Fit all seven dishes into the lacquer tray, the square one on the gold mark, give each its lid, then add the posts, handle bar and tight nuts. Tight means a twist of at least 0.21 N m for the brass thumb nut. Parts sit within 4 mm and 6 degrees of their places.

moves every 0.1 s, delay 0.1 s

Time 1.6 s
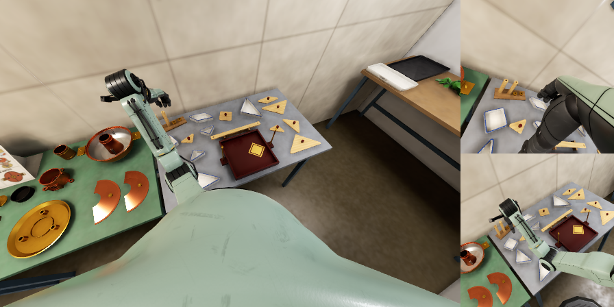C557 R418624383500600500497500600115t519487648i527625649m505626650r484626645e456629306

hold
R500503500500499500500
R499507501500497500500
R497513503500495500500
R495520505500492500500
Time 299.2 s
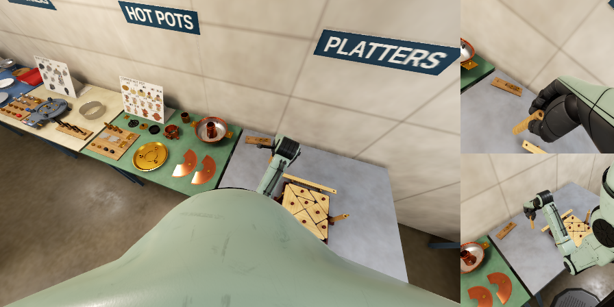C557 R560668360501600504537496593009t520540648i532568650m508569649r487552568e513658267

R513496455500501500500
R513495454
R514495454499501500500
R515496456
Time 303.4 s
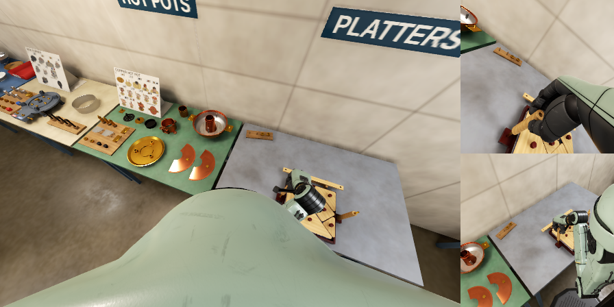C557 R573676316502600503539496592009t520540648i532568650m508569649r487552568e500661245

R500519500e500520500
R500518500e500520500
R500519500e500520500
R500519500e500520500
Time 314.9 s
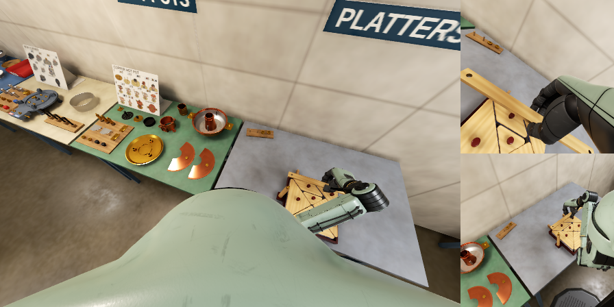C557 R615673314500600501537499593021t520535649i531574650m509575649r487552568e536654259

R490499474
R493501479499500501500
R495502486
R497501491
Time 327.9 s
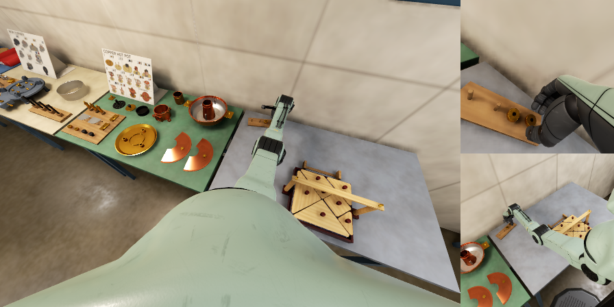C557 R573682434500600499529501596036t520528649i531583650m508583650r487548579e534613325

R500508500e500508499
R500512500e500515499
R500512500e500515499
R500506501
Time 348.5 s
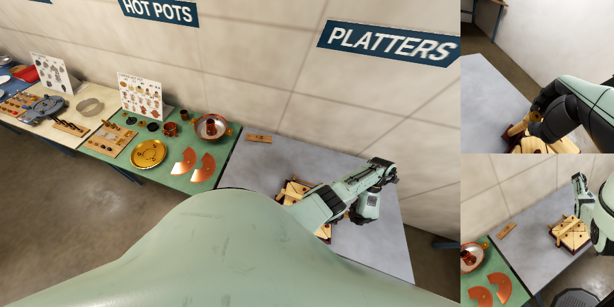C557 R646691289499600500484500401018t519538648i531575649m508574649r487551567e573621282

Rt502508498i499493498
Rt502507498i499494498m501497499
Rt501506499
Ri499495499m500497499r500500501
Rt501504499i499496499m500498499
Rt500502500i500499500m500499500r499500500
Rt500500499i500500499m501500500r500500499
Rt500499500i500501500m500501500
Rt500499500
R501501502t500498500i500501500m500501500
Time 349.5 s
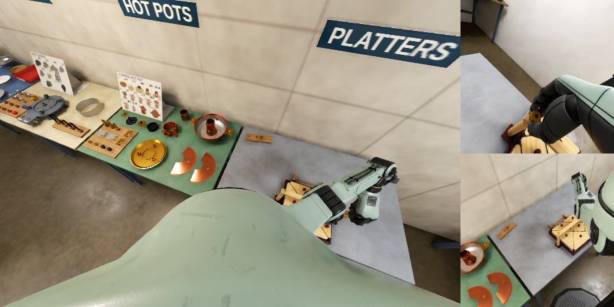C557 R646691289499600500484500401021t519536648i532577650m509576650r486551567e573621282

Rt500497500i500502500m500503500
Rt500494500i499505500m500507500r500499504
Ri499506499m500507499r500498506
Ri499504500r500499508
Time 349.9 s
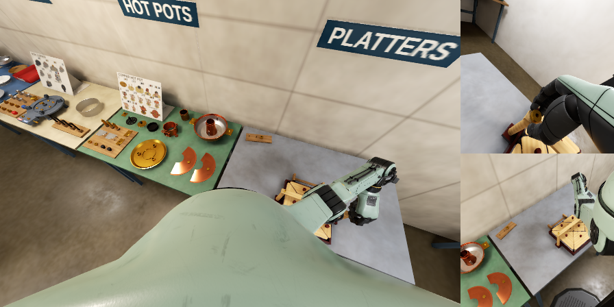C557 R646691289499600500484500401026t519534648i532579650m508579650r487551567e573621282

Ri500501500m500501500r500499507
Ri500499500m500499500r500499506
Rr500499504
Ri500499500m500499500
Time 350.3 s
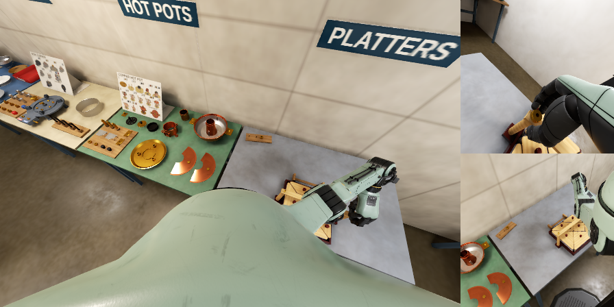C557 R646692289499600500484500401035t519530649i531584650m508584649r487549576e573621282

Rr500500501
hold
R500500497500497500500
R500500495500492500500
R499500496500486500500
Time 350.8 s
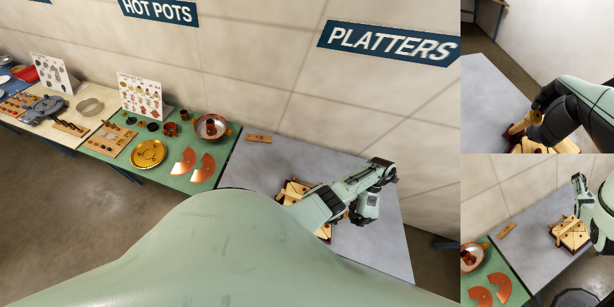C557 R646691289499600500486500401034t519530649i531583650m508583649r487549579e572622281

R499500499500481499500
R499500500500474499500
R499500500500468500500
R499500500500466500500
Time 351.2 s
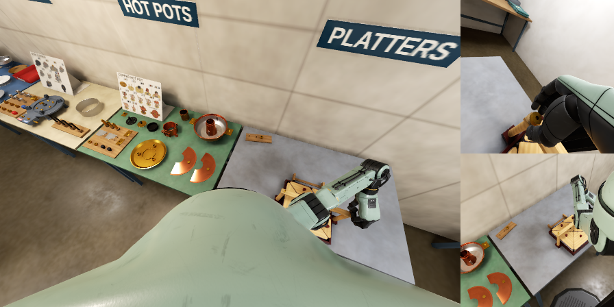C557 R646691287500600500515501401034t519530649i531583650m508583649r487549579e563633278

R499500500500466499500
R499501500500466499500
R499501500500466499500
R500500500500466499500
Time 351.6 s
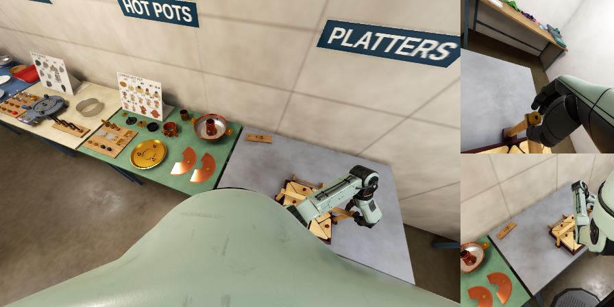C557 R646691287499600500562501422034t519530649i531583650m508583649r487549579e550645271

R500500500500466500500
R500500500501466500500
R500501500501467499500
R500501500501467499500
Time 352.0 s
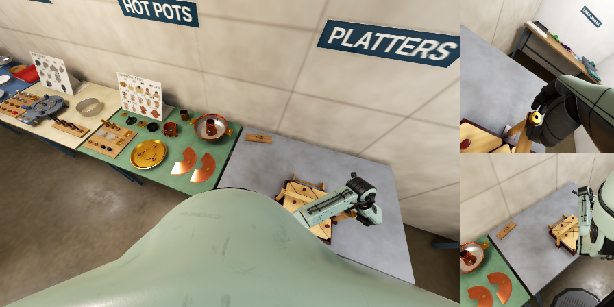C557 R647691286499600499593501463034t519530649i531583650m508583649r487549579e541652263

R500500500501467500500
R500500500501468500500
R500501500501468500500
R501501500501468500500
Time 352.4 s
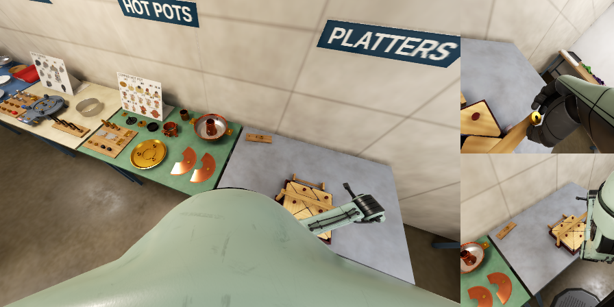C557 R648691286500600499600500506034t519530649i531583650m508583649r487549579e538654257

R501500500501468501500
R500500500501467501500
R500500500501466501500
R500500500501466501500
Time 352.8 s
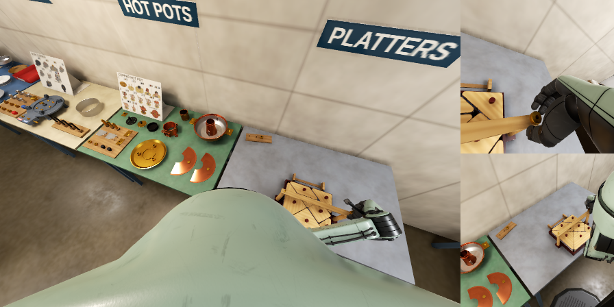C557 R648691286501600499581500558034t519530649i531583650m508583649r487549579e542652253

R500500500501466501500
R500500500501466501500
R500500499501466501500
R500499500500466501500
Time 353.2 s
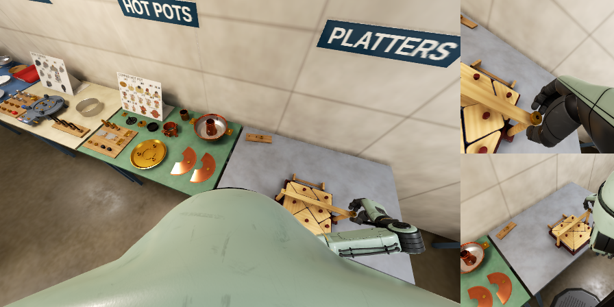C557 R649692287501600499542500591034t519530649i531583650m508583649r487549579e554646250

R500499500500466501500
R500499500500466502500
R500499500500467502500
R500499500500471501500
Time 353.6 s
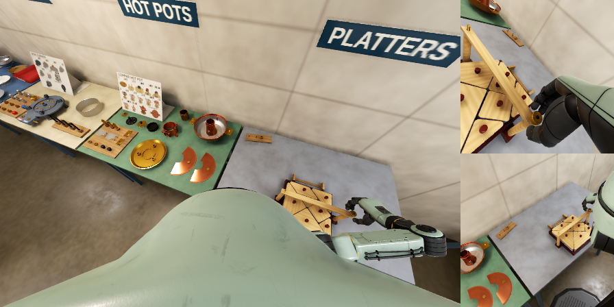C557 R649692288501600499491501600034t519530649i531583650m508583649r487549579e569635251

R500499500500476500500
R500499500500482500500
R500499499500488501500
R500500499500493501500
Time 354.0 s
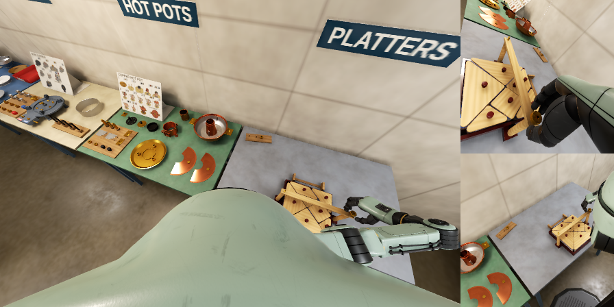C557 R649692288501600500457500590034t519530649i531583650m508583649r487549579e580622253

R501500499500497500500
hold
hold
R499499500
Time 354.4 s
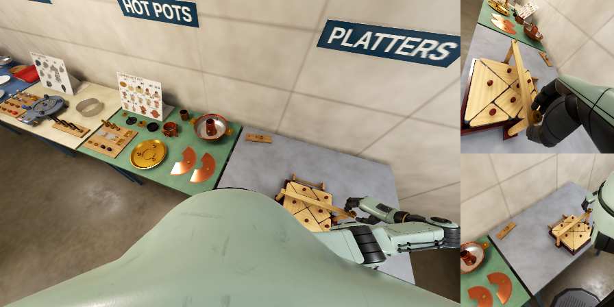C557 R649692288500600500449500586034t519530649i531583650m508583649r487549579e583617254

R499498500t501503500i500497500m500497500
R500498500t501504500i500496500m500496500
Rt500504500i500496500m500496500
R500499500t500504500i500496500m500496500
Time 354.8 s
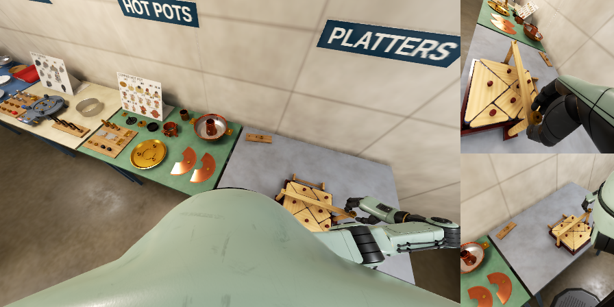C557 R649691288500600500449500586030t519532648i531580650m508581650r487549579e583618254

Rt500504500i500496500m500496500
Ri500496500m499500500
Rt500503500i500498500m500501500
Rt500503499m500497499
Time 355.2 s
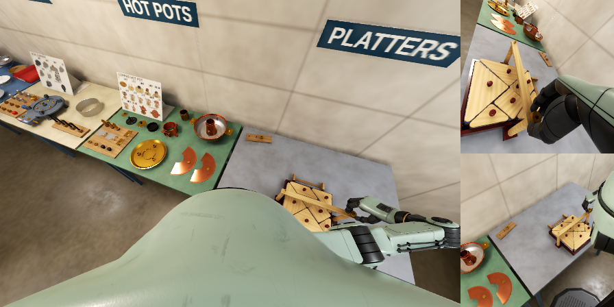C557 R649691288500600500449500586022t520536649i531576650m508578650r487549579e583618254

Rt501511497i499495498m500493498r500500497
Rt501511497i499494498
Rt501514496i499492498m500493498r500500496
R500500500500504500500r500500497
R500499500500508500500t501515496i498492498m500492498r500500497
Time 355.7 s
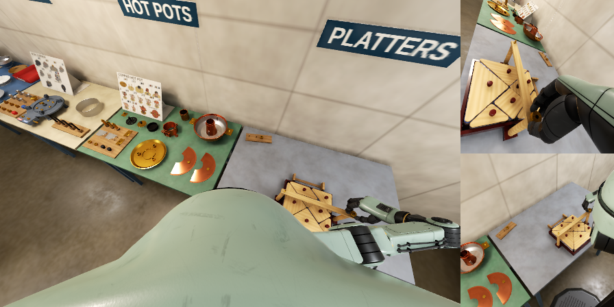C557 R649691288500600500450500586019t520538648i531575650m508577650r487549576e583618254

R499499499500513500500t501516495i498491497m499492497r500500497
R499500499500517500500m499491497r500501497
R499500500500518500500t503517495r500501497
R500500500500518500500t503518494i499491497r500501497
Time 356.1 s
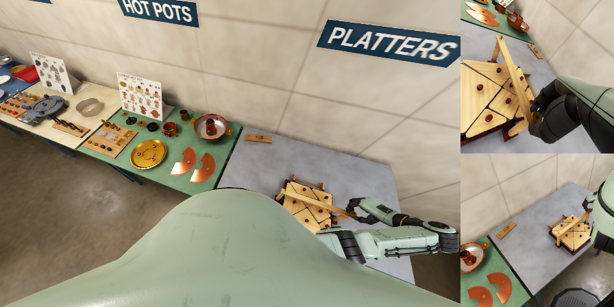C557 R649691287500600500469500595018t518538648i531574650m508576650r487549572e577626252

R500500500500518500500m500491496r500501497
R500500500500518500500t503519494i498490497
R500500500500518499500m500490496r500501498
R500500500500518499500
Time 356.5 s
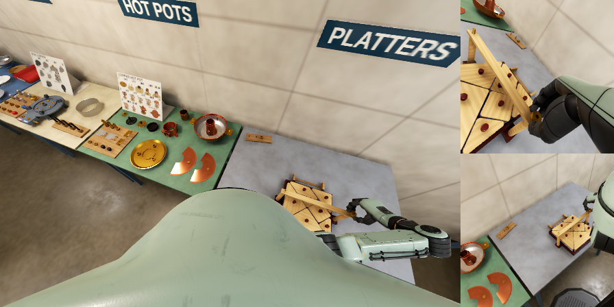C557 R649691287500600500496500600018t519539648i531574650m508576649r487551568e569635250

R500500500500518500500t503520494r500501499
R500500500500518500500
R500499500500518500500t503521493i498489496
R499499500500518500500
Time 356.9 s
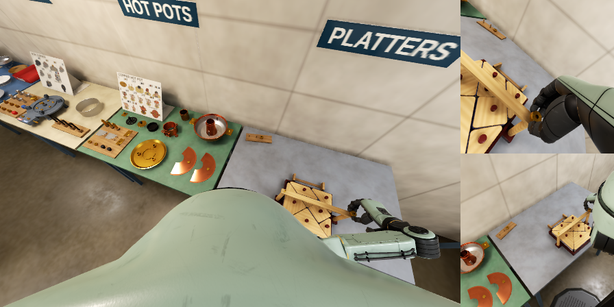C557 R649691287500600500524500597018t519539648i531575650m508576650r487552567e560642250

R499500500500518499500
R499500500500518499500
R499500500500518500500
R500500500500518500500
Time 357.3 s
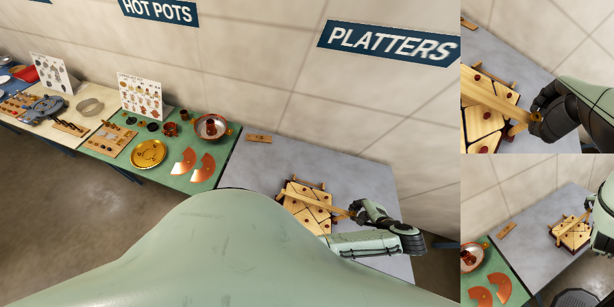C557 R648691286500600500550500587017t519539648i531574649m508576650r487552567e552647250

R500500500500518500500
R499500499499518500500
R499500499499518500500
R499500499500518500500
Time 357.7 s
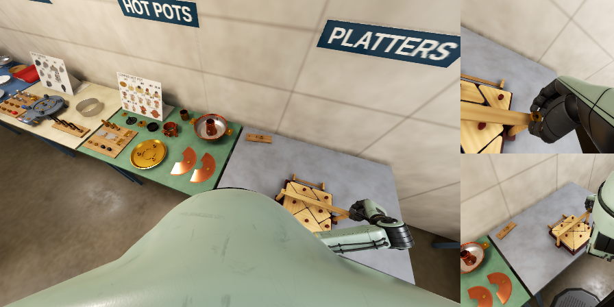C557 R648691286500600500572500570017t519539648i531575649m508576650r487552567e546651251

R499500499500518499500
R500500500500518499500
R500500500499518500500
R500500500499518500500
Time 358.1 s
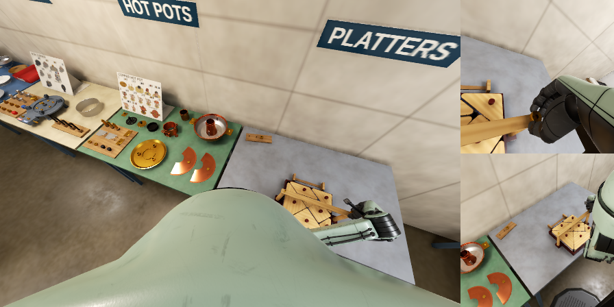C557 R648691286500600500588500547017t519539648i531575649m508576650r487552567e541653253

R500500500500518500500
R500500500500518500500
R499500500500518500500t504520494m499489496
R499501500500518500500
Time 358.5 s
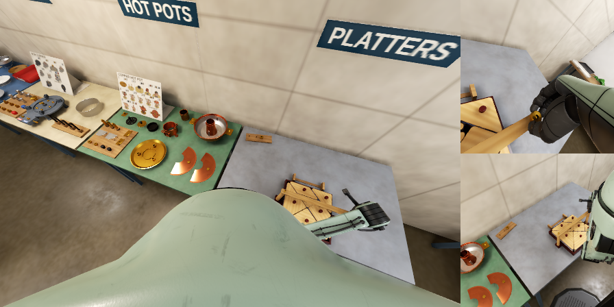C557 R647691286500600500598500521017t519539648i531575649m508576650r487552567e538654255

R499500500499518500500
R499500499499518500500
R500500499500518500500
R500500500500518500500
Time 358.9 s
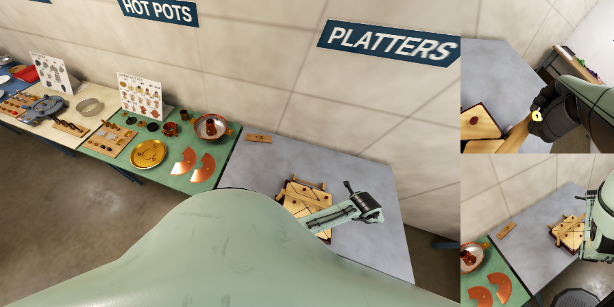C557 R647691286500600500600500493017t521539648i531575650m507575649r487552567e537654258

R499500500499518501500
R499500500499518501500
R499500500500515500500
R499500500500510500500
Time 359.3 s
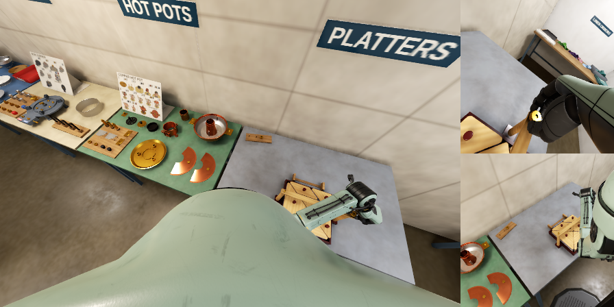C557 R646691286500600500594500467017t521539648i531575650m507575649r487552567e539652261

R499500499500505500500
Rt501520493i498487496m501491496
hold
hold
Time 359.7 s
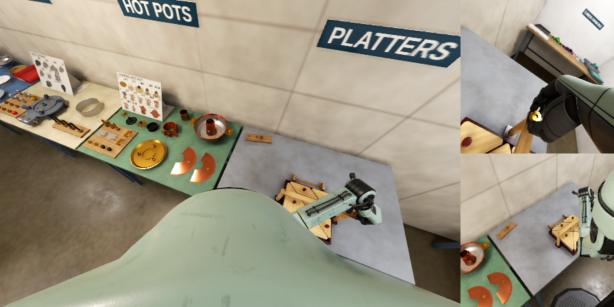C557 R646691286500600500592500460017t521539648i532575650m508575649r487552567e540652263

R500500500500503500500
R500500500500508500500
R500500500500512500500
R500500500499515501500
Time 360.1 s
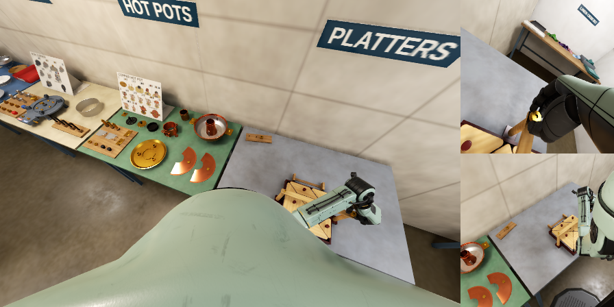C557 R646691286500600500589500455017t520539648i532575650m508575649r487552567e541651264

R500500500499517501500
R500500500500517500500
R500500500500517500500
R499500500500517500500
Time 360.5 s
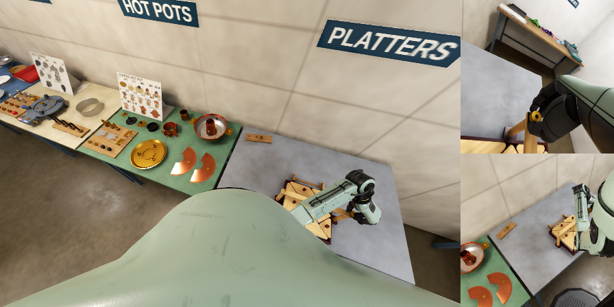C557 R646691287500600500573500432017t519539648i532574649m508575649r487552567e545648268

R499500500500518500500
R500499500500518500500
R500499500500517501500
R500499500500517501500
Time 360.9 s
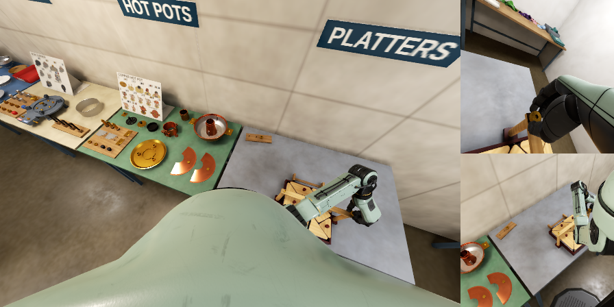C557 R646691287500600500552500415017t519539648i532574649m508575649r487552567e551644272

R499500499500517500500
R499500499500517500500
R499500499500517501500
R499500500500517501500
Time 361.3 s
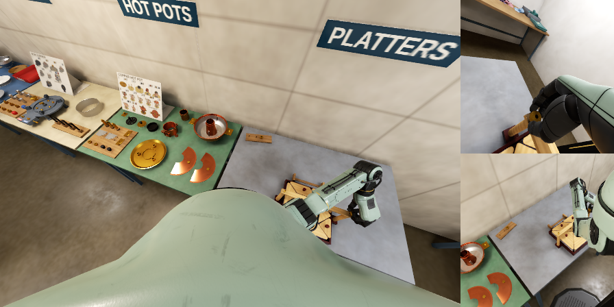C557 R646691288500600500528500404017t520538648i532574649m508575649r487552567e557638276

R499500500500517500500
R499500500500517500500
R499500500500517501500
R500500500500517501500
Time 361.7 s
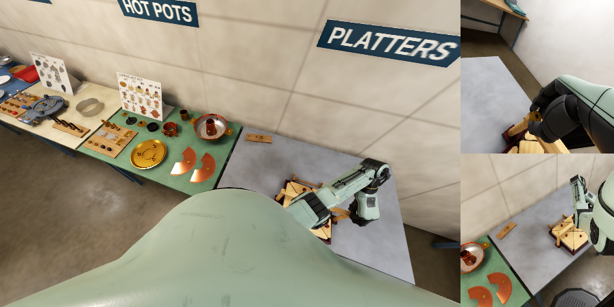C557 R646691288500600500506500400017t520538648i532574649m508575649r487552567e565631279

R500500500500514500500
R499500500500509500500t504521493i497489497
R499500500500505500500
hold
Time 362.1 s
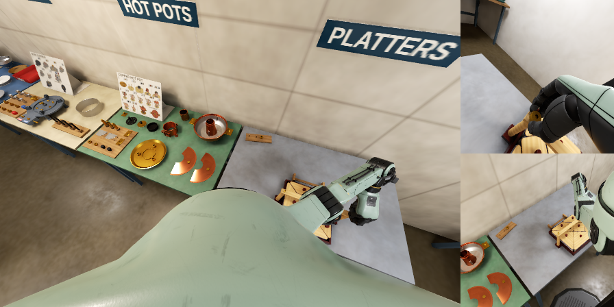C557 R646691289500600500484500401017t520539648i532575650m508575649r487552567e571623281

hold
Rt502518494i497490497m499492497
Rt502514496i498492498m499494498
Rt501511497i498493498m500496499
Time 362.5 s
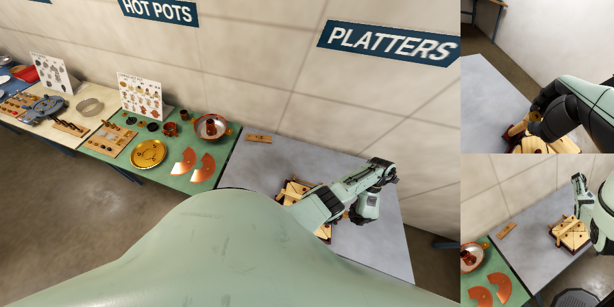C557 R646691289500600500484500401018t520538648i531575650m508575649r487552567e572622282

Rt501509498i499494498m500497499
Rt501507498i499495498
Rt501506498m500498499
Rt501505498i499497499
Rt500502500i500499500m500499500
Rt500500501i500500501m500501500
Ri500501500
Rt500499500m500501500
Ri500501499m500502500
Rt500497499i500503500m500504500
Rt500494499i499507500m500506500r500499504
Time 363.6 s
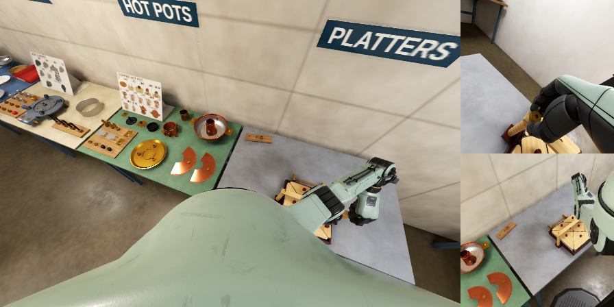C557 R646691288500600500484500401022t520536649i531577650m508577650r487552567e572622282

Ri499506500r500499506
Rt499496500i500503500r500499506
Rr500499506
Ri500499500r500499506
